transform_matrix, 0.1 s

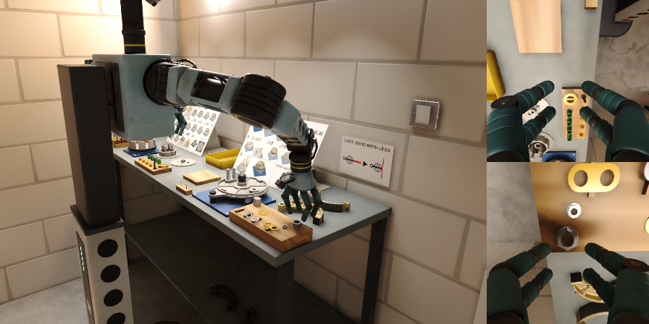R 384 -378 79, 9 1 -100, -3 100 0, 40, tips 19 -28 131, 19 28 131, -19 28 131, -19 -28 131. L 303 334 200, 0 0 -100, -100 -3 0, 32, tips 19 24 131, 19 -24 131, -19 -24 131, -19 23 131. Base. Camera -319 -1090 527, 55 79 -29, 82 -57 0
right matrix: -0.995 -0.030 0.091 0.384 -0.029 1.000 0.006 -0.378 -0.091 0.003 -0.996 0.079; gripper: 0.040; thumb: 0.019 -0.028 0.131; index: 0.019 0.028 0.131; middle: -0.019 0.028 0.131; ring: -0.019 -0.028 0.131
left matrix: 0.025 -1.000 -0.005 0.303 -1.000 -0.025 0.004 0.334 -0.004 0.005 -1.000 0.200; gripper: 0.032; thumb: 0.019 0.024 0.131; index: 0.019 -0.024 0.131; middle: -0.019 -0.024 0.131; ring: -0.019 0.023 0.131
base: 0.000 0.000 0.000

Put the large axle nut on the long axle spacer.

right matrix: -0.995 -0.030 0.092 0.384 -0.029 1.000 0.005 -0.378 -0.093 0.003 -0.996 0.060; thumb: 0.019 -0.028 0.132; ring: -0.019 -0.029 0.131
left thumb: 0.018 0.024 0.131; ring: -0.019 0.024 0.131
